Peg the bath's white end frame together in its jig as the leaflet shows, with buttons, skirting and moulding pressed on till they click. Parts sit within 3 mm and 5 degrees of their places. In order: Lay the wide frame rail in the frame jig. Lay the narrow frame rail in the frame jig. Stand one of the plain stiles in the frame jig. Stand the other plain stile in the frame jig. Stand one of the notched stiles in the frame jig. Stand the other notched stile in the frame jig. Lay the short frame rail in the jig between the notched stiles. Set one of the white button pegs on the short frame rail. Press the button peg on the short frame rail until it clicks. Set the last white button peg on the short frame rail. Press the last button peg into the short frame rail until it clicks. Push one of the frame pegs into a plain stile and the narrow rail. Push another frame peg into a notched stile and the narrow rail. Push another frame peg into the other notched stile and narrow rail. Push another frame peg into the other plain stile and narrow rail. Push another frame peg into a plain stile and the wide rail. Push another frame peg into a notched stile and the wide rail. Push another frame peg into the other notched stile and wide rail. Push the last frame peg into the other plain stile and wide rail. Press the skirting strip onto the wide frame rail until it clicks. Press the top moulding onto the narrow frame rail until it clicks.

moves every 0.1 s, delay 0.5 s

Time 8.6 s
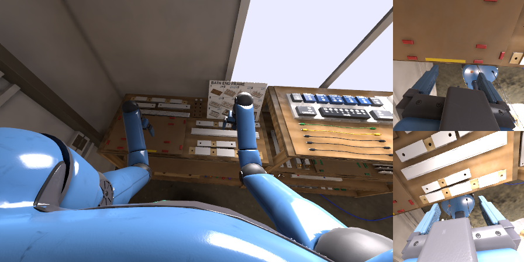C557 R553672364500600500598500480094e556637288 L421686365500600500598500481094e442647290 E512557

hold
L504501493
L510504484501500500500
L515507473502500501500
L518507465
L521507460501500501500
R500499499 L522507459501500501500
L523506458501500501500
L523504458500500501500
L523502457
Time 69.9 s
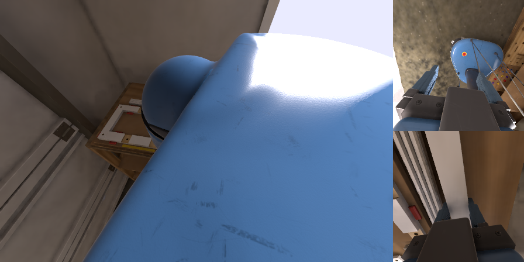C556 R471681441501600500515500599044e485614363 L457693185500600500516500599094e536634175 E420556

R501475499e500480500 L501477500e500479500
R500478500e500479500 L500479500e500480500
R500480500e500479500 L500480500e500480500
R500479500e500479500 L500480500e500480500
R500479500e500479500 L500480500e500480500
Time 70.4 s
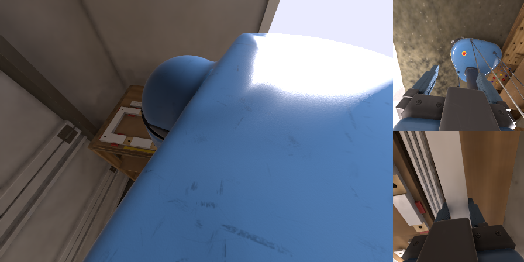C556 R471680441501600500515500599044e485613363 L457691185500600500516500599094e537633175 E420556

R500479500e500479500 L500479499e500480500
R500480500e500479500 L500480499e500480500
R500482500e500479500 L500484500e500480500
R500488500e500481501 L500489500e500482500
hold
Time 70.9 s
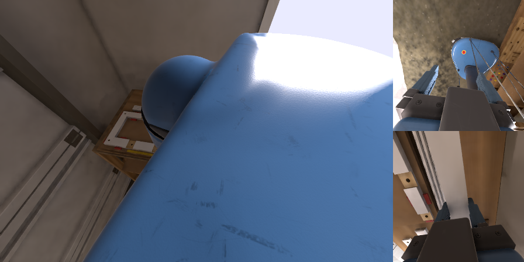C556 R472679441501600500515500599044e485613363 L458691185500600500516500599094e537633175 E420556

R500499499
hold
hold
hold
R502502489500492500500
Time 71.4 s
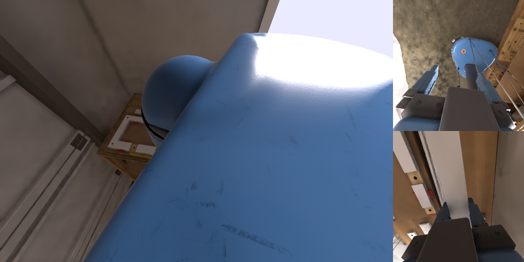C556 R471681441501600500515500599044e485613363 L457693185500600500516500599094e537634176 E420556

R503507479500484500500
R505509475500482500500
R506507476500482500500
R506507476500482501500
R505507475500481501500
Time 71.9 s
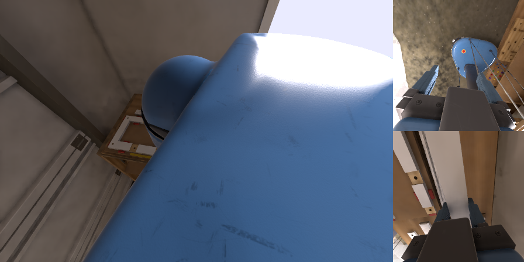C556 R472681439501600500510500599044e486617361 L457693185500600500516500599094e537634175 E420556

R504508475499481500500
R505509475499482500500
R505509475500482500500
R505508476500482500500
R505508476500482500500
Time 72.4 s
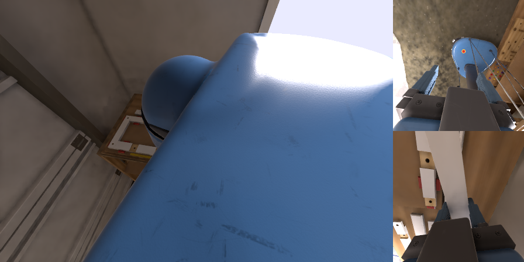C556 R474686428500600501479499598044e489632347 L457693185500600500516500599094e537634175 E420556

R506508476500482500500
R506508476499482500500
R506508475499482500500
R506508475500482500500
R506508476500482500500
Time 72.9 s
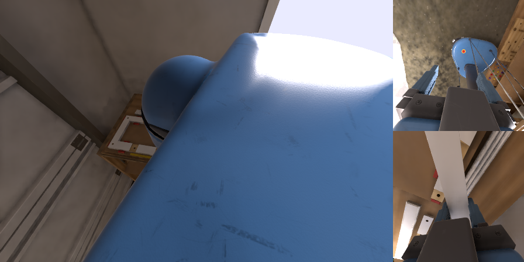C556 R477691414501600501446500584044e491642334 L457693185500600500516500599094e537634175 E420556

R506508476499481501500
R506509477499481501500
R505510478500482500500
R504511480500482500500
R503513483499482500500
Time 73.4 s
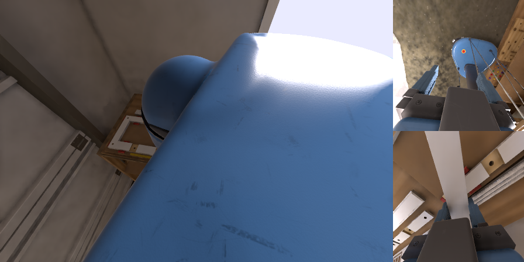C556 R481695400501600501420500560044e494648320 L457693185500600500516500599094e537634175 E420556

R503513487499484500500
R502508493500491500500
hold
hold
hold
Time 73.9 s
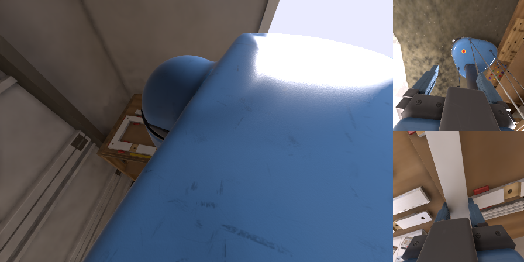C556 R484701389500600501404500528044e496652309 L457693185500600500516500599094e537634175 E420556

R501506504501500500500
R502512507503500499500
R502512504
R501508501
R500504499
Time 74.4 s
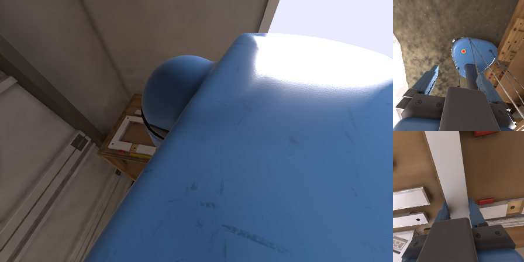C556 R484704386500600501401500516044e496652307 L457693185500600500516500599094e537634175 E420556

R500502499
R499501496
R499500494
R500502495498500501500
R500504498497500501500
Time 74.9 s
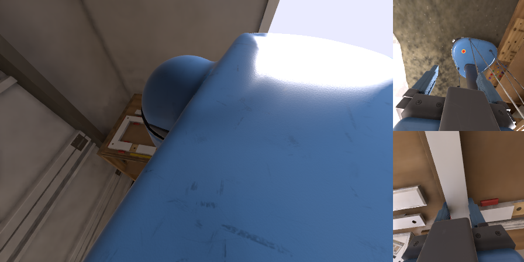C556 R485710388501600503401500516044e496652307 L457693185500600500516500599094e537634175 E420556

R498504499497500500500
R495503501
R496502501
R499502502
R500503501500500501500
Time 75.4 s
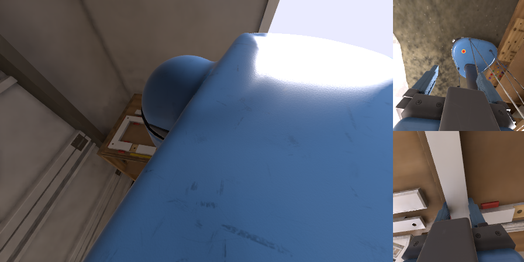C556 R485711386500600501401500517044e496652306 L457693185500600500516500599094e537634175 E420556

R501502501
R501501500
hold
hold
R500502500500500500514
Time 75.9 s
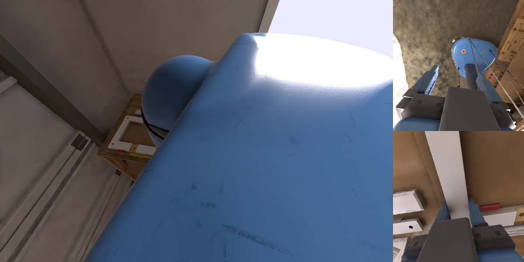C556 R484713387500600500401500516044e496652308 L457693185500600500516500599094e537634176 E420556

R500501500500500500513
hold
hold
hold
hold
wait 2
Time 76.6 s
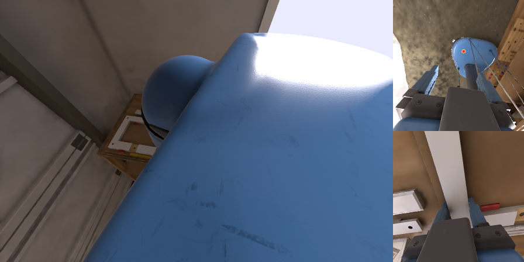C556 R484713387500600501401500516058e496652308 L457693185500600500516500599094e537634176 E420556

R500488500
R497476498
R485475488
R473481477499499500500
R465490471
R463496469
